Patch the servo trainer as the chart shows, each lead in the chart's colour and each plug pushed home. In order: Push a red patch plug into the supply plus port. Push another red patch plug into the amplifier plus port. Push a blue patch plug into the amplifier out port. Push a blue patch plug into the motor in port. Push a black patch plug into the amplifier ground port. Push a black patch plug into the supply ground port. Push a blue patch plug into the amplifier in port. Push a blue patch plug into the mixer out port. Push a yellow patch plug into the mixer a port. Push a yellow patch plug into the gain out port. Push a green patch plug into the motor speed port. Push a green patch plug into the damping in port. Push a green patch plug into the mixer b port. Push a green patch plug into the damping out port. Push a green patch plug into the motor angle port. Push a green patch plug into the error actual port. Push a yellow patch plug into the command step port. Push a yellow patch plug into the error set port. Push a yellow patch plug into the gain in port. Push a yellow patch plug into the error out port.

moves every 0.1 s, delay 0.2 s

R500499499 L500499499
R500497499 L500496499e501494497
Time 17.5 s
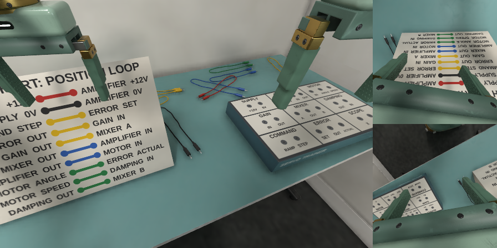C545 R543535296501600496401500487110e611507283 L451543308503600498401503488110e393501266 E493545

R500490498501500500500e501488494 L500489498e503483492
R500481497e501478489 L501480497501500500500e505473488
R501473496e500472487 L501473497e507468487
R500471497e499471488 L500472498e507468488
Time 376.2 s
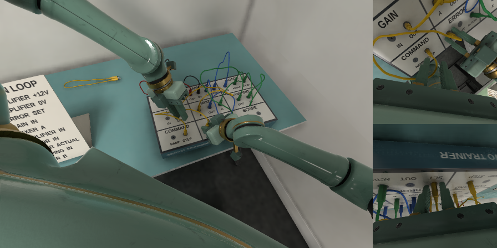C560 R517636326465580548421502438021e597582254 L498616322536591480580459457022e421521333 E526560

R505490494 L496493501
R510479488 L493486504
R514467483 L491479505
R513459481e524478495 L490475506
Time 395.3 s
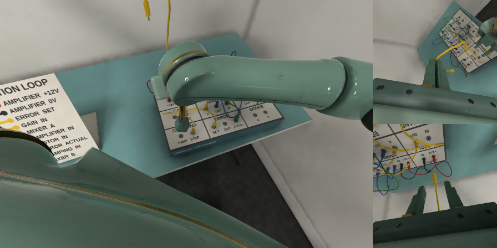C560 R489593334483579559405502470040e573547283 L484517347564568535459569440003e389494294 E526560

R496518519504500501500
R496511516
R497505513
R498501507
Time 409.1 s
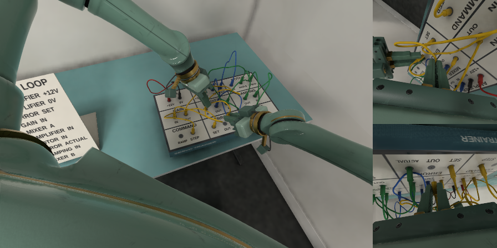C560 R535626331459572556421502439011e611572248 L520617337547586479453544577003e439523337 E526560

hold
R501504499498500499500
R501508497497500498500
R501510497497500498500
R501511498
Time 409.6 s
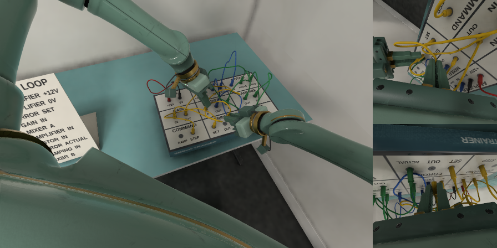C560 R535628330460574554421502439011e610571249 L519617337547586479453544577003e438523337 E526560

R501511499
R500510499
R500510499
R500511499
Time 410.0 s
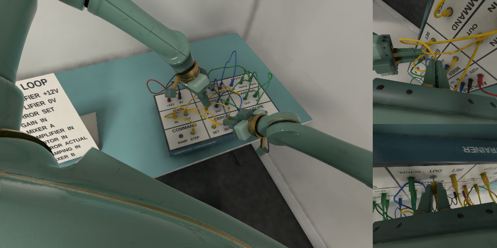C560 R535632330460574553421501439011e609573248 L520617337547586479453544577003e438523337 E526560

R500510499
R500510500
hold
hold
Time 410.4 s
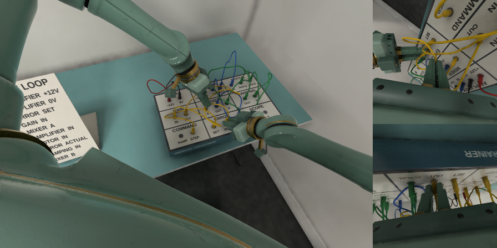C560 R535635330460574554421502439011e609575248 L520617337547586479453544577003e439523337 E526560

R500504500499500499514 L500500500500500500519
R500503500499500499510
R500502500
hold
hold
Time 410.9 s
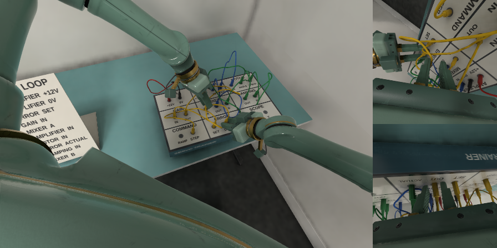C560 R535636330460575553421502439021e608575248 L519617336547586479453544577022e438523337 E526560

hold
hold
hold
R506490492500500500509 L494489502500500500508
R512478484 L488477505
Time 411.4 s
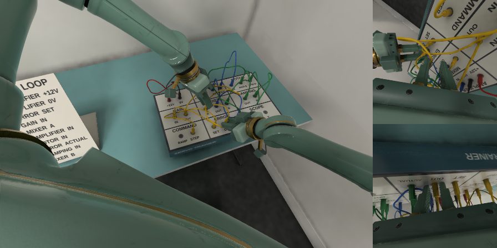C560 R535635330460575553421502439021e608575248 L519617336547586479453544577022e438523337 E526560

R515465480501500500500 L484466507
R515456480502500500500 L483459506501501500500
R512449486503500500500 L485455505501502500500
R508444492503500500500e517470492 L487453503502503500500
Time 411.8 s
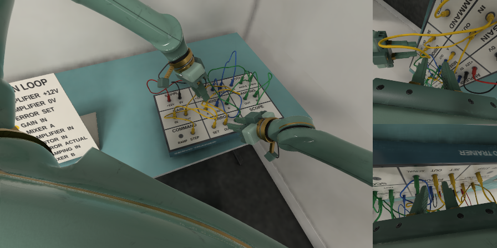C560 R541623323461574554421503439030e617568241 L514604339547586480454544577030e429516334 E526560

R506443494504500501500e515469493 L486453501503505500500
R508445492506500501500 L483455500505507499500
R518460485510501501500 L474463500506508498500
R530477479514502502500 L466471501507510498500
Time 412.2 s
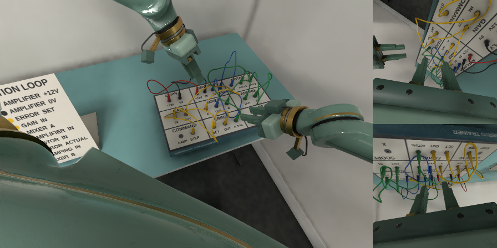C560 R545600319460570559420506440030e624557237 L507585340547586481459540582030e418508328 E526560

R536495476516503503500 L463478500507510498500
R536506477515503504500 L465483500507509497500
R529509482512502503500 L472487500505507498500
R521507488508501502500 L479490501504506499500
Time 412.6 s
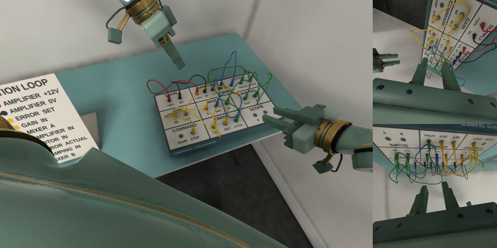C560 R558595311461555574418515445030e629557214 L493575341548586484472533590030e401511320 E526560

R511504495504501502500 L489495501
hold
R501500500
L500500499500500500500
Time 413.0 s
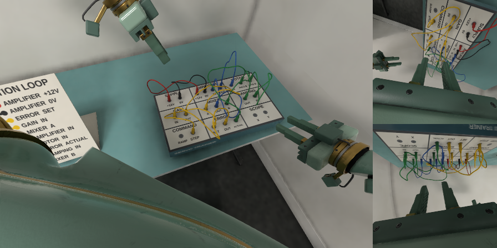C560 R564597308460549578417517447030e629558205 L488572341549586484477530593030e396513316 E526560

R500500499
hold
hold
hold
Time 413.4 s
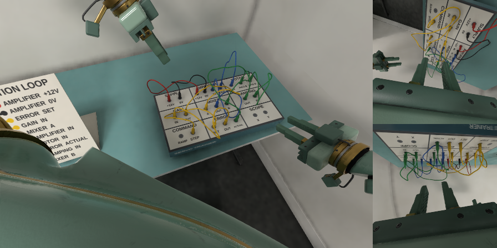C560 R564597308461549578417517447030e629558205 L488572341549586484477530593030e396513316 E526560

hold
hold
hold
hold
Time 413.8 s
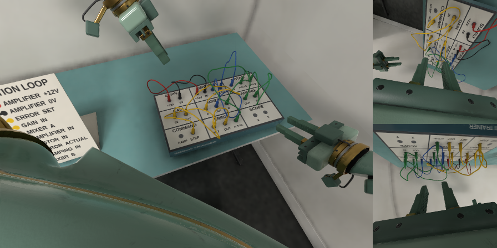C560 R564597308461549578417517447030e629558205 L488572341549586484477530593030e396513316 E526560

hold
hold
hold
hold
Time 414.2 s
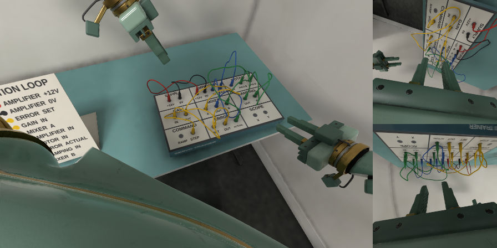C560 R564597308461549578417517447030e629558205 L488572341549586484477530593030e396513316 E526560

done
